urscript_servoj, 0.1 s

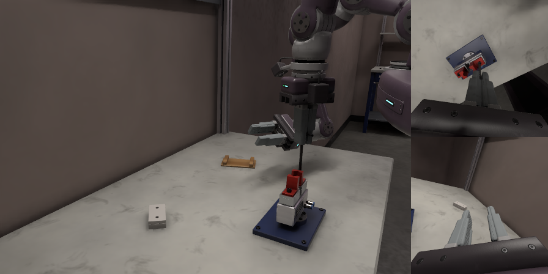R joints 24 65 48 88 -73 -99 130, 413 -115 136, 68 73 4, 61 -60 51, 32. L joints -34 19 22 125 0 14 161, 292 33 184, -1 1 -100, -80 -60 0, 4. Torso joints 854. Base. Camera 269 702 378, 32 -90 -29, -94 -33 0
servoj([0.4160, 1.1289, 0.8298, 1.5322, -1.2660, -1.7275, 2.2678]) # right
rq_move(169) # right
servoj([-0.5936, 0.3344, 0.3906, 2.1835, -0.0047, 0.2395, 2.8079]) # left
rq_move(244) # left
set_torso([0.854])
set_base([0.000, 0.000, 0.0000])

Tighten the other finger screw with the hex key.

servoj([-0.5930, 0.3422, 0.3948, 2.1793, -0.0049, 0.2318, 2.8073]) # left
rq_move(255) # left
